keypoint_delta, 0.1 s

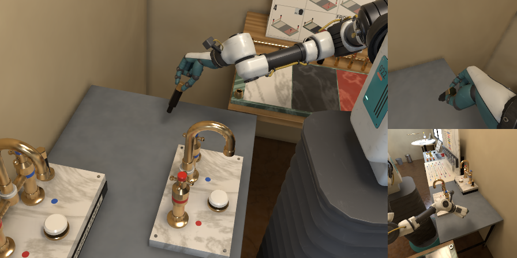R 27 776 1020, -44 84 -30, -56 0 83, 9, tips 15 30 124, 16 64 125, 6 44 66, -10 42 59, -21 40 53. Base. Camera 938, 6 69 73, 100 -8 0

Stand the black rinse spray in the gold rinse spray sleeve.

R498497492510502496516502477t501506498i501494498m500500500r500500500l500500500 B500500500
